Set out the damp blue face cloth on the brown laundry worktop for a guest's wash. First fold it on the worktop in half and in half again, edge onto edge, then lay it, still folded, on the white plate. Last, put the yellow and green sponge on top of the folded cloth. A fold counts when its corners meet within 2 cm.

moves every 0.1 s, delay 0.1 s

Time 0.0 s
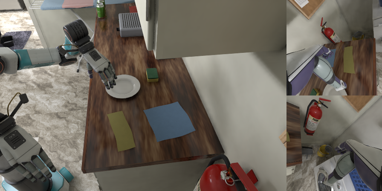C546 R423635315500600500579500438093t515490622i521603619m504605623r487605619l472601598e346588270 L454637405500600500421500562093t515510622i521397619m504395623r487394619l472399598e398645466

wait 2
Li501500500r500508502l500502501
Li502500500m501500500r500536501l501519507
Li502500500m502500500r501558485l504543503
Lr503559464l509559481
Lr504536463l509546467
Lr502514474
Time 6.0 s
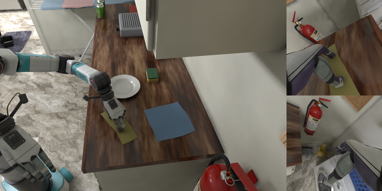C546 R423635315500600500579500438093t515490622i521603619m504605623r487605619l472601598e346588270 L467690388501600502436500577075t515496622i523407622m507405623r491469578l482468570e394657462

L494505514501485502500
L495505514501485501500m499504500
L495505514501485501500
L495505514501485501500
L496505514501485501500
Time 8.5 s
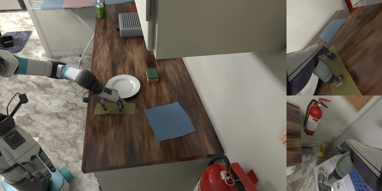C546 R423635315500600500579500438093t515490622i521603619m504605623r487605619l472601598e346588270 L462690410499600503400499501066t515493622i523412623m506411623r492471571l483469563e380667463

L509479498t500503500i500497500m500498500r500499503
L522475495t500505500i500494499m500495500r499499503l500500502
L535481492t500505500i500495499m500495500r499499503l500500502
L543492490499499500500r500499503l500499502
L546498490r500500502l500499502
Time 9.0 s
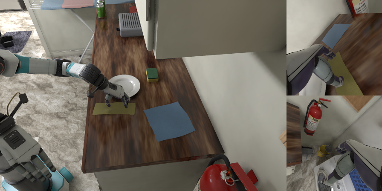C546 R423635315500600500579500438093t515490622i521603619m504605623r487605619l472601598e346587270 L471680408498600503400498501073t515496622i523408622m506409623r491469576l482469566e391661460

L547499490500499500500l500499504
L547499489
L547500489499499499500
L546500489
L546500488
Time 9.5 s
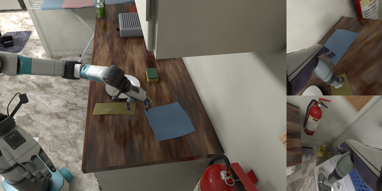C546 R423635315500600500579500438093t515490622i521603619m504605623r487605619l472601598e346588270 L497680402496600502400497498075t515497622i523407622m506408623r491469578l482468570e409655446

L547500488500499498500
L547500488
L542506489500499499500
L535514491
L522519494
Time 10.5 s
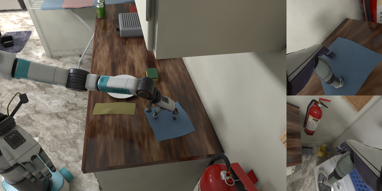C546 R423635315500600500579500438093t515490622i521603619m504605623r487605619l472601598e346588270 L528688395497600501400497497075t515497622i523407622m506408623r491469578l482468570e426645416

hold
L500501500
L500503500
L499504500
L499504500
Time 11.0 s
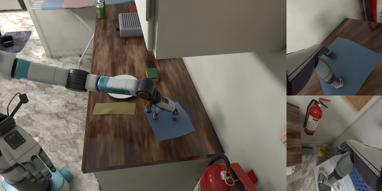C546 R423635315500600500579500438093t515490622i521603619m504605623r487605619l472601598e346588270 L529689395497600502400498497075t515497622i523407622m506408623r491469578l482468570e426645415

L499505501
L499506501
L499507500
hold
L497507498500501501500m500499501
L495507494500502501500
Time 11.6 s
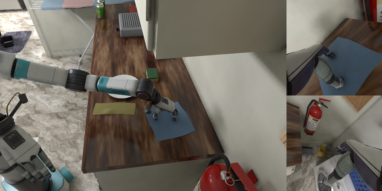C546 R423635315500600500579500438093t515490622i521603619m504605623r487605619l472601598e346588270 L529690395499600501400499497075t515498622i523407622m506408622r491469578l482468570e426646415

L491507487500503501500
L488507481500504501500t502501500m501501501
L484507476500505501500
L480507471500507501500
L474507469500508501500t504502500m502503500
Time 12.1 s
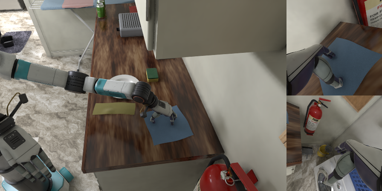C546 R423635315500600500579500438093t515490622i521603619m504605623r487605619l472601598e346588270 L524690387500600502400500503076t513496621i523407622m505405623r491469578l482468570e423650417

L469508469500507501500t505502501m502504500
L464508473499506501500
L460508479499506501500t506503501
L457508485500505501500m500502500
L455508490500504501500t506505501
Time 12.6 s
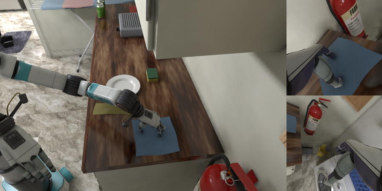C546 R423635315500600500579500438093t515490622i521603619m504605623r487605619l472601598e346588270 L507690373500600502401500515072t513494622i523407622m508408623r491469578l482468570e417659422

L455508493500503501500t506506501m499501500
L455508494500503501500
L455508494500503501500t504506500m499500500
L455508494500503500500t504506500
L456507495500503500500t503505500m499500500
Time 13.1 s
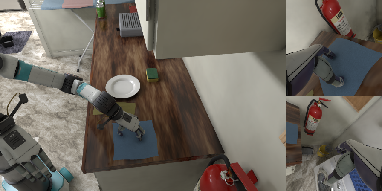C546 R423635315500600500579500438093t515490622i521603619m504605623r487605619l472601598e346588270 L484690369500600502402499522074t516497622i523407622m506408623r491469578l482468570e408666433

L459507495m500499500
L465507496500502500500
L471507496500502500500t502503500
L478507497500502501500
L484506498
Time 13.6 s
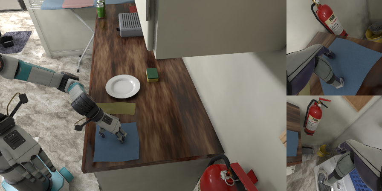C546 R423635315500600500579500438093t515490622i521603619m504605623r487605619l472601598e346588270 L464690367500600502403499526077t516499622i523407622m506407623r491469578l482468570e400670440

L489506499
Lt501502500m501502500
Lm501503500
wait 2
Lt501501500
hold
Ri501500500r500490503l500497501 Lt500501501m500503501
Ri502500500m501500500r500466500l501481506 Lt500500501
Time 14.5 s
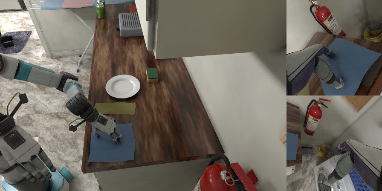C546 R423635315500600500579500438093t515490622i521603619m504605623r487605619l472601598e346588270 L461690366500600502404499527077t516499622i523407622m507407622r491469578l482468570e399671440

Ri502500500m502500500r502439482l505454501
Rm502500500r504441460l509440479
Rr504467465l508455470 Lm500503500
Rr502489480l506480476
Rr500498492 Lt500499500
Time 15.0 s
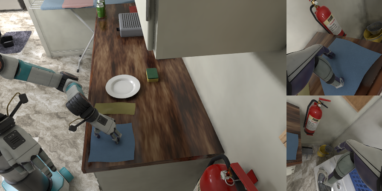C546 R423635315500600500579500438093t515490622i523603619m506605623r491535589l479538585e346588270 L461690366500600502404499527076t516498622i523407622m507407623r491469578l482468570e399671440

Rt500501500m500499500r501498493l502498493
R504503503500497500500t500504500i500497501m500496500 L498503501
R510508506500494500500t500508500i500494502m500493500r500499497 L498499501
R516514510499490500500t500510500i500491503m500490500 L499492502
R520519514499486500500t500510500i500492502m500489500 L501484504m499502500
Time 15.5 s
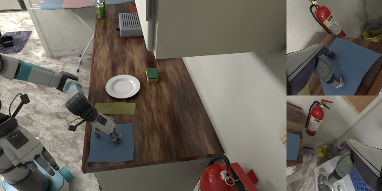C546 R425637316500600500581500442091t515495622i523600620m506601623r492531578l482532571e347589271 L460690366499600502404499527075t516497622i523407622m507408623r491469578l482468570e399671440

R523521515499484500500t500510500i500491502m500489500 L502485509501499500500m500499500
R524523516500483501500t500511500i500491501m500489500 L503491515501498500500m500498500
R525522516500482500500i500492501m500495500 L504497519501498500500
R525522517499483499500t500503500i500495500m500496500 L504500521501498500500
R524523517499483500500t500499500i500497500 L503501519501498500500m500499500
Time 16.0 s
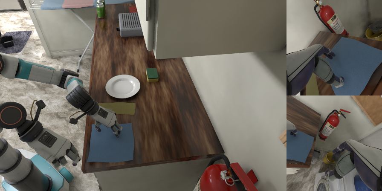C546 R438649324499600498595501469060t515510622i523586623m506585623r491531578l482532571e354597276 L462684373499600503403499525075t516497622i523407622m506408623r491469578l482468570e400667444

R524523516500483500500t500499500 L503501516501498500500
R525522516500483500500t500501500 L502501511
R525522516500483500500t500507499i500496500m500495499r500500498l501500499e513530518 L501501507501499500500
R525523516500483499500t500502500i500499500m500499500r500500499l501500500e513532520 L501501504
R524524516499483499500m500501500e513525524
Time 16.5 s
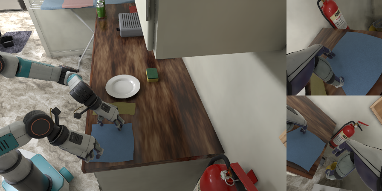C546 R453663334498600497600502505052t515514622i523581623m506581623r491531578l482532570e363612288 L463685380499600505402498522075t516497622i523407622m506407623r491469578l482468570e398666449

R524524517499482500500
R524527519500483500500 L499499501
R519529520500487499500
R512531521500491499500
R505526518500495499500
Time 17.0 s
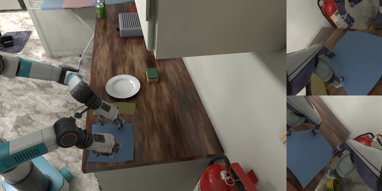C546 R465678344499600495594502533055t515513622i523582623m506583623r491531578l482532570e369623306 L463685381499600505402498522075t516497622i523407622m506407623r491469578l482468570e398666449

R501519513
R499511506500499500500
hold
hold
hold
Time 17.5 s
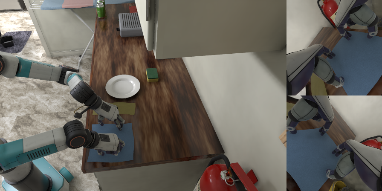C546 R466685349499600495593502537055t515513622i523582623m506583623r491531578l482532570e370626309 L463685381499600505402498522075t516497622i523407622m506407623r491469578l482468570e398666449

hold
R500502500 L500502500t499498500i500508501m500502500
R499504500 L500505499t499495500i500510501m500506500
R499505501 L499506499m500505500
R499505500500501499500 L499505499m500505500
R499505500 L500505500t500498500m500505500
R499505500 L500505500t500498500
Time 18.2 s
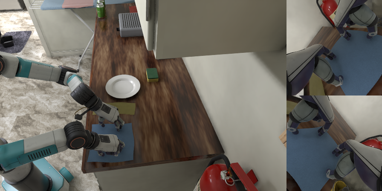C546 R466687349500600495593502536055t515513622i523582623m506583623r491531578l482532570e369628309 L463687380499600505402498521063t515493622i523417623m506413623r491469578l482468570e397667449

Lt500496500
Lt500499500i500501500
Lt501493499i500504500m500504499r500500498l500500499
Lt500499500i501500500m500501500r500500499l500500501
Lt500499500i500499500
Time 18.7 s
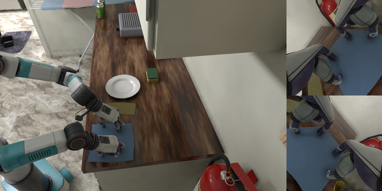C546 R466689349500600495593501536055t515513622i523582623m506583623r491531578l482532570e369628309 L463689380499600505402498522055t515488622i523419623m506418623r491469578l482468570e396667449

hold
Lm500499500
R499499500
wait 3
R500501500 L499501500
R500504500 L499504500
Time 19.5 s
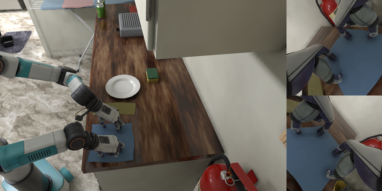C546 R466689349500600495593501536055t515513622i523582623m506583623r491531578l482532570e369628309 L463689380499600505402498522055t515487622i523418623m506417623r491468578l482468570e396667449

R499506500 L499505500
R499506499 L500506500
R500508499 L500507500
hold
Rt500499500i501500500
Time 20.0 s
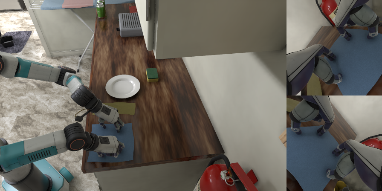C546 R466690349501600495593501536054t515513622i523582623m506583623r491531578l482532570e369629310 L463690380500600505402499521055t515487622i523418623m506417623r491468578l482468570e396668449

hold
Ri501501500 Li501499500
hold
Ri500501500m501500501 Lt500501500
Rt501499501
Lm501500501
Rt500502500i500497500m500497500 Lt500497500i500503500m500503500
Rt500504500i500495500m500495500 Lt500496500i500505500m500505500
Rt500505500
Ri500495500m500495500 Lt500496500i500505500m500505500
